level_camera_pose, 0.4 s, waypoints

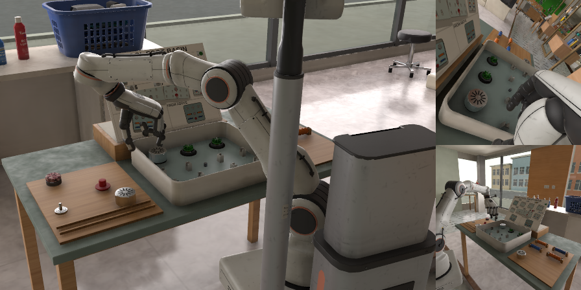R -211 637 1386, 3 100 2, 93 -4 37, 41, tips 21 24 177, 21 110 178, 8 62 104, -14 56 91, -30 55 82. Base. Camera 754, 1 42 91, 100 -2 0
R447659596503600502593496537041t500500500i500500500m500500500r500500500l500500500 B500500500

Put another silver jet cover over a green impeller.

R438665564503600502572496570045t500498500i500502500m500500501r500501503l500501502
